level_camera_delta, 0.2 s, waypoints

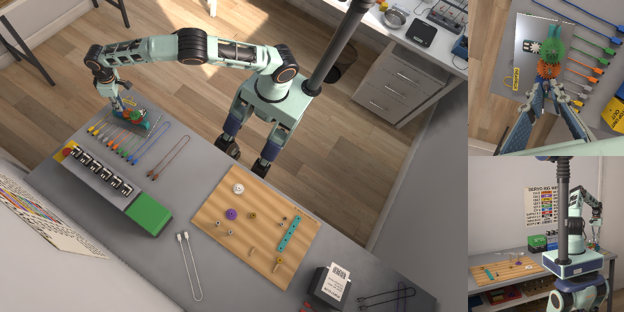R -377 1058 675, 0 100 -1, 5 -1 -100, 18. Base. Camera 1173, 10 91 40, 99 -11 0

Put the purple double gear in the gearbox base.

R503470498 B500500500
